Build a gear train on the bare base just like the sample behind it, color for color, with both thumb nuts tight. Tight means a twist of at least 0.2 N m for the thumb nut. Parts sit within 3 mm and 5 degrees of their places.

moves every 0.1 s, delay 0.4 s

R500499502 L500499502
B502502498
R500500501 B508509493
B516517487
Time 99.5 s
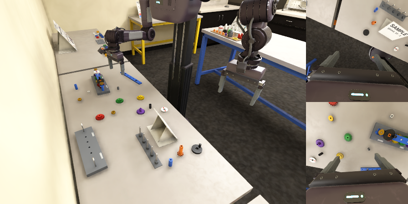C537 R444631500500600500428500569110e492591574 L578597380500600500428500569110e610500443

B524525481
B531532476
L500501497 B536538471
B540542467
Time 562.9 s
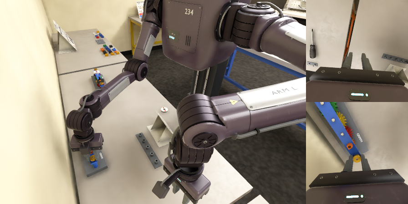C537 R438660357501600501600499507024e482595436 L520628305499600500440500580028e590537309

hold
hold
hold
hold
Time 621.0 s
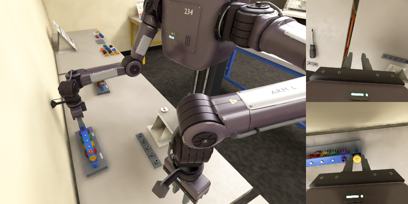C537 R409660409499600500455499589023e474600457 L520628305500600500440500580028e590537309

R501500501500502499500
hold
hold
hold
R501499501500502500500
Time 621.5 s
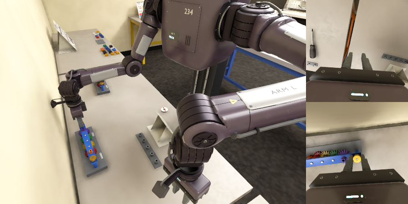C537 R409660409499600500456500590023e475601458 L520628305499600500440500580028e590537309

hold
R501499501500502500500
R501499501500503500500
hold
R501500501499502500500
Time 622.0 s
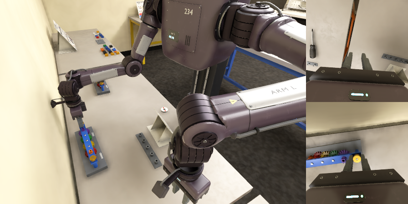C537 R409660409500600500458500591023e475601457 L520628305500600500440500580028e590537309

R501500501499502500500
R501500501500502500500
R501500501500502500500
hold
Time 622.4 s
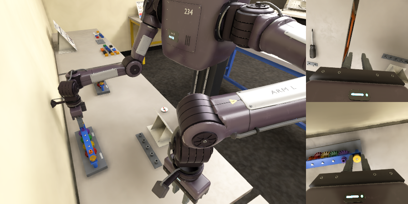C537 R409660409500600500460500591023e475601457 L520628305500600500440500580028e590537309

R501500501500502500500
hold
hold
R501500501500502500500
hold
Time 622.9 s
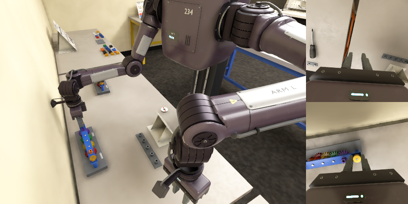C537 R409660409499600500461500592023e475601457 L520628305499600500440500580028e590537309

R501500501500502500500
R501500501500503500500
R501499501500503500500
R501499501500499500500
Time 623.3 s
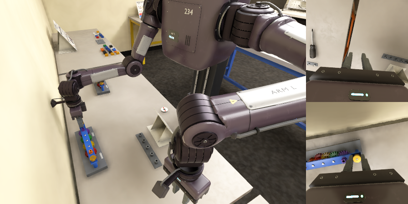C537 R409660409499600500462500593023e475601457 L520628305500600500440500580028e590537309

hold
hold
hold
hold
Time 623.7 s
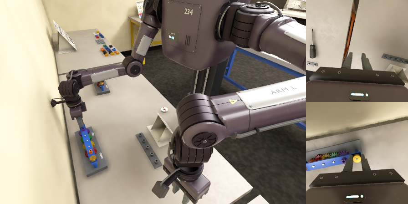C537 R409660409499600500464500593024e475601457 L520628305500600500440500580028e590537309

R500499501500500500515
R500499501500500500514
hold
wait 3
R501499502
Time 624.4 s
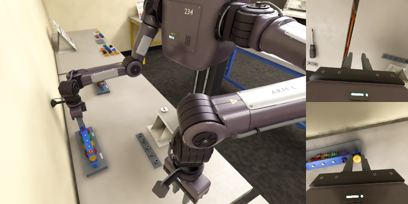C537 R409660409499600500463500593033e475601457 L520628305499600500440500580028e590537309

hold
hold
hold
R501494501
R501489501
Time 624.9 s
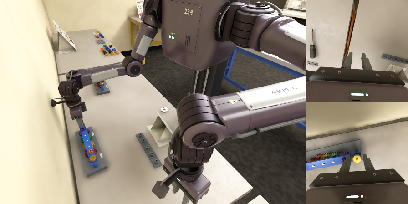C537 R409660409499600500463499593037e475601457 L520628305499600500440500580028e590537309

R503483502499501500500
R507481506500502500505
R517486513500505500500
R522493518500508500500e531509497
R516498514e522508507
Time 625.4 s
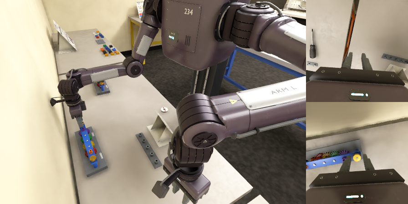C537 R409658409499600500463499593037e476601455 L520628305500600500440500580028e590537309

R506499506500501500497e508505511
Re502504511
Re501504511
R500500501500500500507e502503511
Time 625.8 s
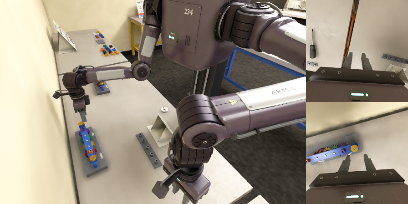C537 R415652413499600500470500595042e488604450 L520629305500600500440500580028e590537309

Re501503510
Re500503509
Re499502509
R500500501
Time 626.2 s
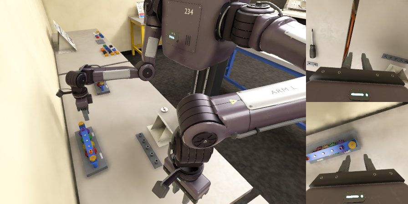C537 R416652414499600500471500596039e492606456 L520629305500600500440500580028e590537309

R507500507500503500506e506503510
R523500518500508500500e523506518
R536500527500511500500
R539500529500512500500
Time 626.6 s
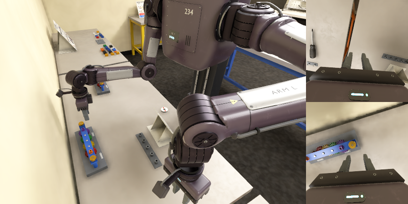C537 R417652414499600500471500596039e493607459 L520628305499600500440500580028e590537309

R538501529500513500500
R538501529500512500500
R538501529500512500505
R537502529500513499500
